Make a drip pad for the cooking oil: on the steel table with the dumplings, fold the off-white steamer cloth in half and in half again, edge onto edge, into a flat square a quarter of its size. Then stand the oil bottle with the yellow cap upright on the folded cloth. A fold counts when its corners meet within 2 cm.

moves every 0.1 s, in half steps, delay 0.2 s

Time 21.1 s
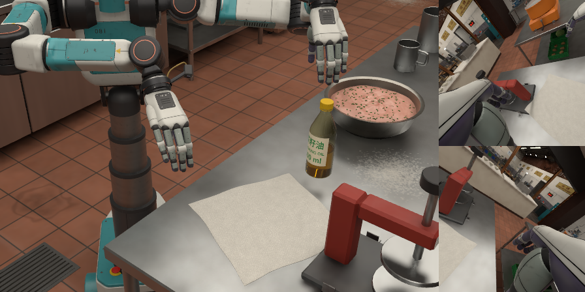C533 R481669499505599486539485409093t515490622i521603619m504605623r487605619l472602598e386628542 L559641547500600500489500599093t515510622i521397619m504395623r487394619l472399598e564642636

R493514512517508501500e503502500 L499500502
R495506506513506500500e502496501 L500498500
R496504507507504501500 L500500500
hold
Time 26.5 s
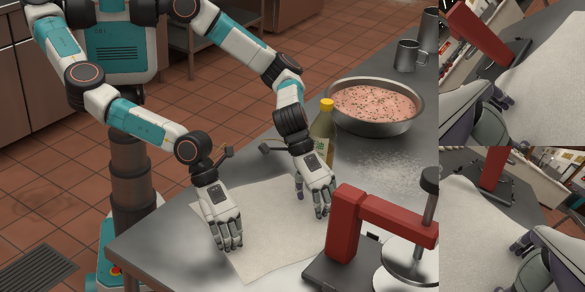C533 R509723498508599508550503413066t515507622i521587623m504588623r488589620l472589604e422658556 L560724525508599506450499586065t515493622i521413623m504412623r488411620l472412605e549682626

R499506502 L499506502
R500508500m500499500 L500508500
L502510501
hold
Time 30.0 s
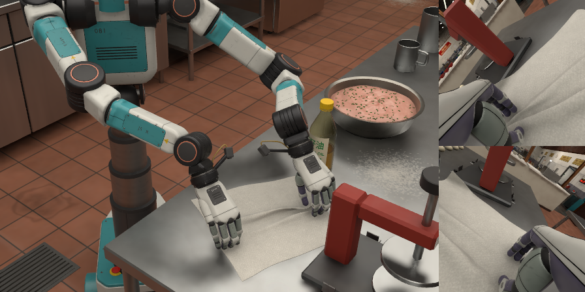C533 R509724499508599506550501413033t515526621i521573623m504576622r488573620l472575608e422659557 L560725524509599506450499586030t515474622i521430623m504428623r488427620l472425608e548683625

R501500498500500500500t500505498i500495499m500495500r500496500l500496500 L501500498500500500500t500495500i500504500m500501500r500506500l500506500
Rr500496500 Lt501490498i500506499m500502499r500506500l500506500
Rt500503500i500497500m500497500l500497500 Lt501487497i500507499m500503499l500505500
Ri500497500m500498500r500497500l500498500 Lt501489497i500506499m500504499r500503500l500503500
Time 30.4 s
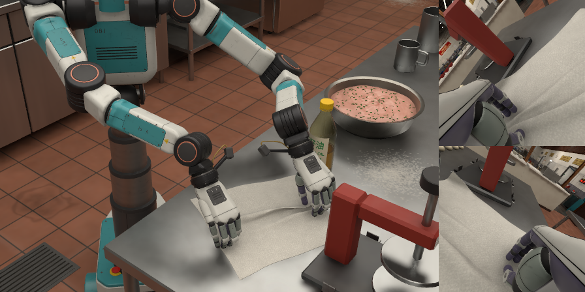C533 R509724498508599506550501413011t517541617i521564621m504570621r488569620l473571608e422659557 L560725524509599506450499586030t515475622i521432623m504429623r488431620l472429608e548683625

Rt500503500m500498500l500498500 Ll500502500
Rt498484506i500507502m500501502r499500500l500501500 Li500503500r500503500l500502500
Rt498485506i500509502m500504502r500502500l500501500 Lt500502501i500501500r500503500l500503500
R499502502t499488504i500504501m500500501r500501500 L499502502t499504502i500499501m500500501
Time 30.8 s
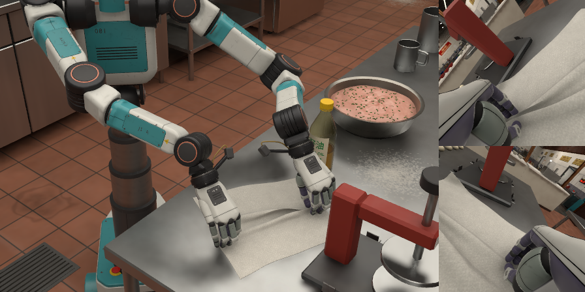C533 R509724498508599506550501413005t517544617i521560621m504567621r488565620l472568608e422659557 L561725524509599506450499586011t516462619i521439622m504433622r488436620l472434608e548683625

R499506502t500498501i500501500m500501501r500499500 L500506500t499505502r500502500l500502500
Ri500496500m500498501r500498500l500498500 L500510500t500501500i500501500m500501500l500502500
Rt500504499i500499500m500501500r500496500l500496500 L499512502t500497500i500501500m500503500r500502500l500502500
R500508500t501511497i500495499m500499500l500495500 Lt501493498i500503499m500504499r500502500l500502500
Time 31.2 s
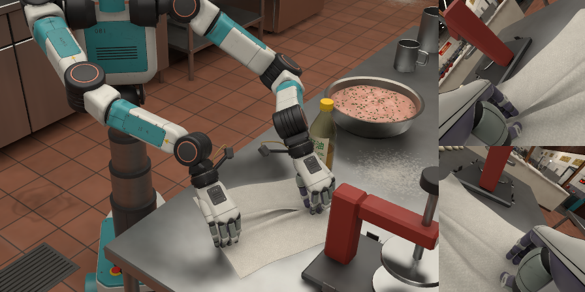C533 R509724498509599506550501413022t515530622i521567623m504567622r488566620l472569608e422659557 L561725524509599506450500586013t516465620i521440622m504433622r488439620l472437608e548683625

Rt502518494i500492498m500497499r500497500 Lt501491497i500504499m500504499
Rt502517494i499492498 Lt501490496i500506498m500504499r500502500l500502500
Rt501510496m500498500 Lt501491497i500506499
R499506502i500497499m500498500r500499500l500499500 Lm500503500
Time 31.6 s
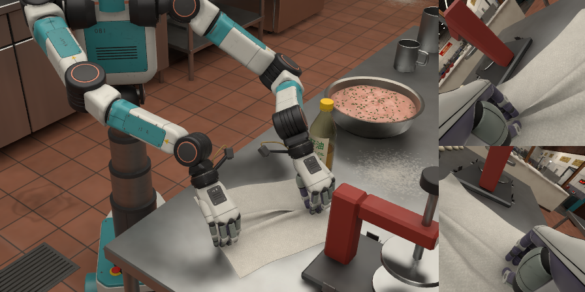C533 R509724498509599506550501413008t516540619i521562622m504565622r488563620l472564608e422659557 L561725524509599505450500586006t516460619i521443622m504437622r488441620l472439608e548683625

R499508502t500503499r500499500
Ri500496499r500499500l500498500 Lt501491497i500507498m500503500r500503500l500503500
Rr500499500 Lt501490496i500508497m500503499
R499508502t501504499m500500501r500499500 L499512502r500503500
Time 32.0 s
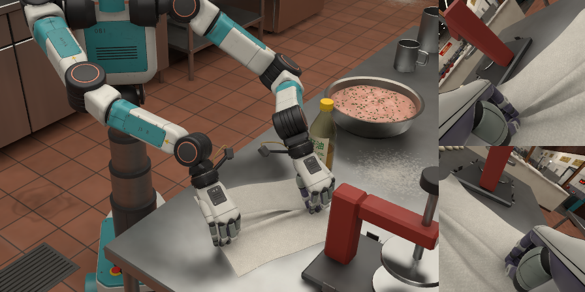C533 R509725498509599506550500413000t516548617i521558621m504561621r488561619l472563608e422659557 L561725524509599505450500586001t516458619i521444621m504440621r488442620l472441608e548683625

Ri500496499m500499500 Lt501490496m500502499r500502500l501502500
Rl500499500 L499510502t501490496m500502500
R498510499i500495499r500499500
Rt500504498m500500501
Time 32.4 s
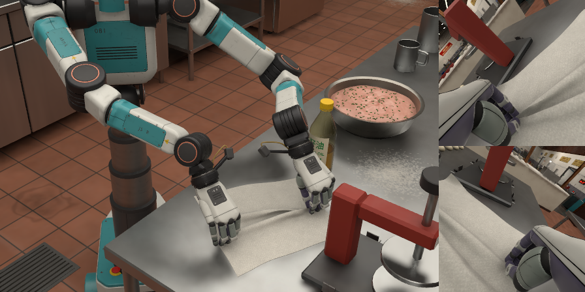C533 R509725498509599505550500413000t516548617i521558621m504559621r488559619l472561608e422659557 L561725524509599505450500586000t516457619i521444621m504442621r488445620l472444607e548683625

Ri500494499l501499500
Rt501505498m500500501
Rt501505498r500500501l500499500
Rt501507498i499493498m500499501r500498501l500497500
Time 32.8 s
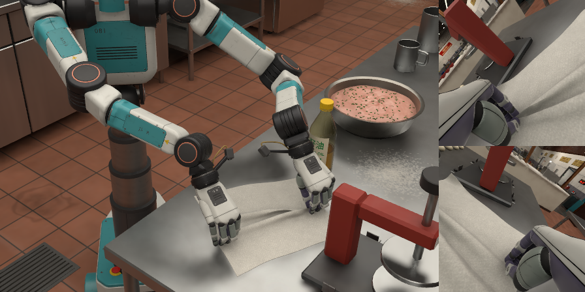C533 R509725498508599505550500414000t516549617i521558622m505558620r488557619l472561608e423659557 L561725524509599505450500586000t516456619i521443621m504443621r488446620l473445607e548683625

Ri499493498m500499501
Rt501508497m500499501
Ri500492497m500499500r499499500l500498500
Rt501508496
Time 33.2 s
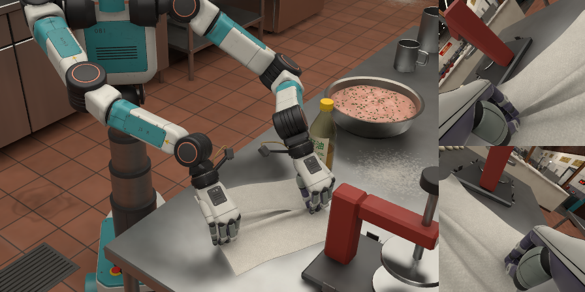C533 R509725498508599505550500414000t516549618i521557622m505556620r488555619l472558608e423659557 L561725524509599505450500586000t516456619i521443621m504443621r488446620l473445607e548683625

R497510503t501507497m500499501 Lt500494498i499507498m500501500
R497510503500500503500t501500500i499495499m500501502r500503501l500502500 L497510503t500496499i499506499m500499500
R497510503497502503500t500489503i499502501m500505503r500508501l501505500 L496510505t500497499i500505499
R496508505496502505500t499484503i500504501m499508502l500507500 L498512506500500500500t500501501i500502500m500498501r500497500l500497500
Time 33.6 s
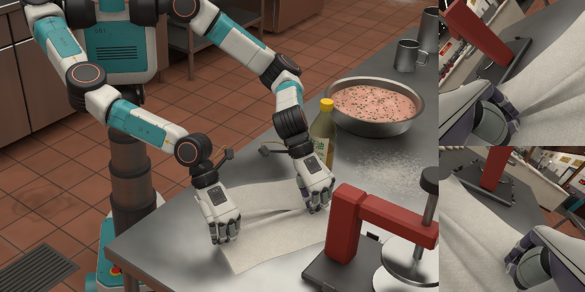C533 R509725498508599505550500414000t516549618i522558621m505555620r487553619l472556607e422659557 L561725524509599505450500586000t516456619i521443621m504443622r488446620l473445607e548683625

R496508505498502506500t499487503m499507503r500508500l500507500 Lt499507502i500497501m500497501r500493500l501496500
R497508503496500505500t499488502i500506501m499511503r500508500l500505500 L498510506t499512502i500492501m500494501r500490500l499487501
R497508503497500503500t500492502i500502500m500509503r500503500l500503500 L498510506502502501500t499510503i500495501m500498501r500495500l499494500
R496508505t500487502i500504500m500513503r500504500l500504500 L498510506t499513502i500492501m500495500r500495500l500494500
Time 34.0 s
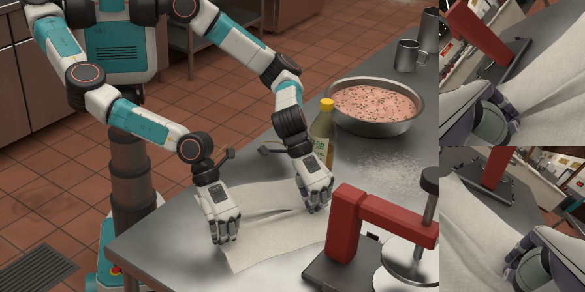C533 R509725499505600502549499413006t515539620i521561622m504557621r487561619l473563608e423659557 L560725525510599504450501586001t516458620i521443622m504441622r488443620l473442608e548683626

Rt500489503i500501500r500500501l500502500 Lt500510502m500498500r500498500l500499500
R497508503t500485502i500504500m499515502r500504500l500504500 L498510506t500514502i500491501m500494500r500495500l500495500
R497508503t500486502i500502500r500502500l500502500 Li501493501m500498500r500498500l500498500
R496508502t500482502i500505500m499516502r500505500l500505500 L498510506t500514502i501490500m500496500r500495500l500495500
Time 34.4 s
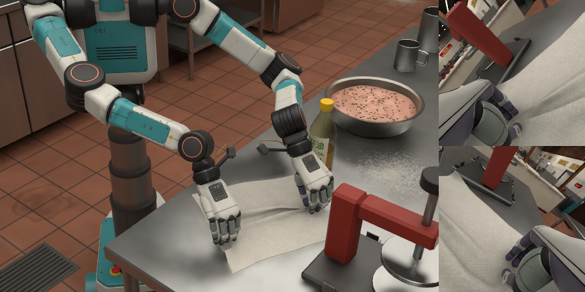C533 R508725500504600501550499413014t515534621i521565623m504562622r487566619l472567608e422659556 L560725525509599504450501587014t515466621i521437622m504436623r488436620l472434608e548683627

R496508502i500503500r500502500l500503500 Lm500498500r500497500l500497500
R497508503t500482502i500505500m500514502r500505500l500505500 L499510504t501515501i500490499m500495500r500494500l500494500
R497508503t499484501i500504500 L498508506t501513502i500494500m500497500r500497500l500497500
R496508505t500481501i500506500m500514501r500506500l500506499 L498508506t501516501i499492500m500494500r500495500l500495499
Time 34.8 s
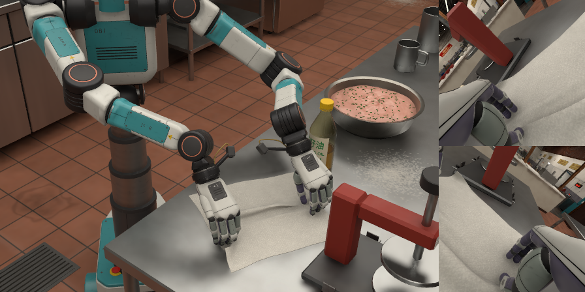C533 R508724500504600501549499413029t515526621i521569623m504572622r487570620l472572608e421659556 L559725526509599504450501587028t514473621i522429623m504432623r488431620l472429608e549683628

Rt500483501i500505500m500513501r500505500 L498508506t501516501i500496500m500494500r500495500l500495499
R496508502t500483500i500501500m500510501r500505500l500505499 Lt501517500i500498500m500494500r500494500l500494499
R496508505t500490500i500506500m500502500r500506500l500505499 L498508506t501516500i500499500m500494500r500493499l500494499
Rt500497500i500505500m500498500 Lt501511500
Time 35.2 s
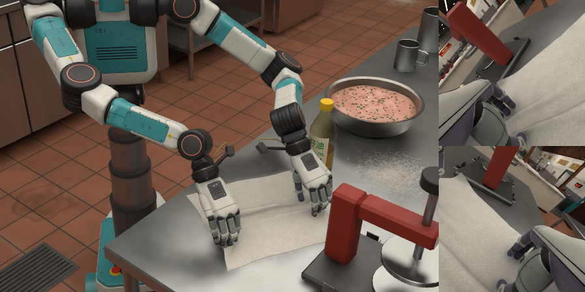C533 R508724501504600501549499413047t515516622i521575623m504581623r487576620l472577607e420659555 L559725527509599505450500587045t515483621i521420623m504425623r488425620l472424607e549683628

R497506503t500498500i500507500m500501500r500505500l500505499 L498508506t501509500i500497500m500495500r500495500l500495499
R497506503t500500501m500501500 Lt500500501
R497506503t500498501i500505500m500504500r500504500l500504499 L498508506i500496500m500495500r500496500l500496499
R496508505i500503500m500504500 L498508506t500498500
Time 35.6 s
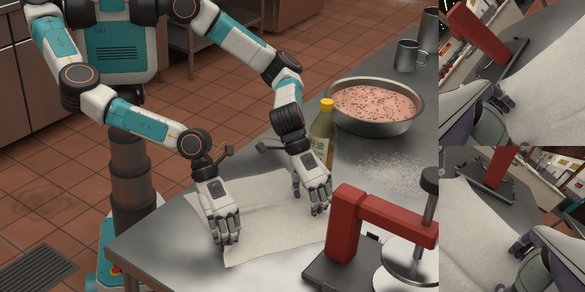C533 R507724502504600501550499413055t515511621i521581623m504582623r487582620l472583606e419659555 L559725527509599505450500587060t515495621i521419623m504419623r488418619l472417606e549683629

Rt500494500i500503500m500506500r500504500l500503499 Lt500499500i500496500m500496500r500496500l500496499
R497508503t500492500i500503500m500506500r500503500l500503499 L499508504m500497500r500497500
R497506503t500491500m500506500 L499508504
Rt500491501 L499508504t500501501i500499500
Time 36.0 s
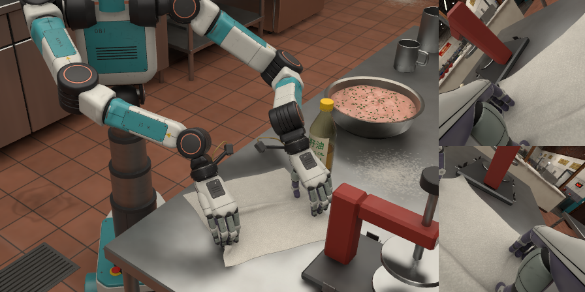C533 R507724502504600501550499413057t515513622i521585623m504585623r487586620l472586605e418659554 L558725528509599505450500587062t515492621i521415623m504414623r488414619l472413605e549682629

Rt500491501m500505500 Lt500502501i500499500
Rt500492500i500499500
Rt500502500i500496500m500498500r500497500l500497501 Lt500503501
Rt500509500i499494501m500495501r500495500l500495502 Lt500504501
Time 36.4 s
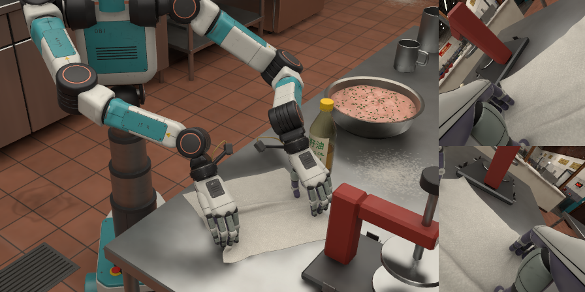C533 R507724503504600501549499413066t515507622i521588623m504590623r487588620l472589604e417659554 L558725528509600505450500587063t515490622i521412623m504412623r487412619l472411604e549682630

Rt500516499i499492500m500494500
Rm500495500r500496500l500497501 Lt499505500
Rt500506500i500497500r500497500l500498501
Rt500499500m500497500r500496500l500496501 L500510503t499506500
